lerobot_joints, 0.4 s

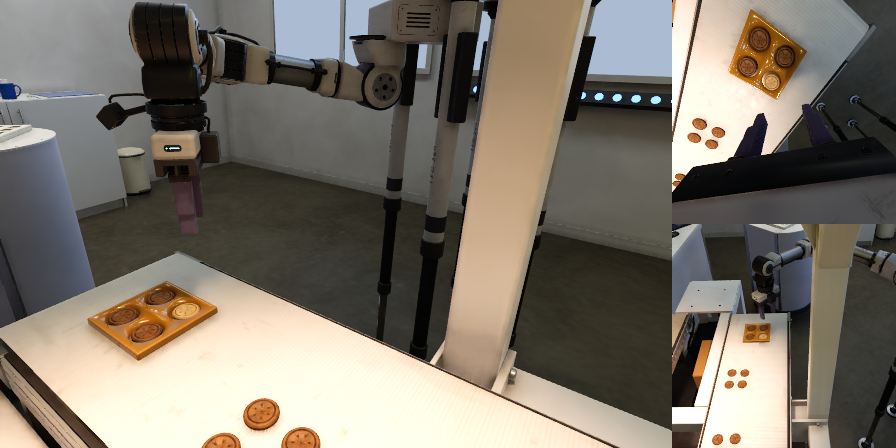R joints -8 98 -87 82 -82 94 -89, 616 446 144, 0 0 -100, 0 -100 0, 50. Torso joints 605. Camera 515 969 351, -17 -90 -40, -98 18 2
{"j1.pos": -8.4, "j2.pos": 98.3, "j3.pos": -87.2, "j4.pos": 82.2, "j5.pos": -82.1, "j6.pos": 94.0, "j7.pos": -88.9, "grip.pos": 45, "t1.pos": 604.6}

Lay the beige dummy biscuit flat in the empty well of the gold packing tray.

{"done": true}
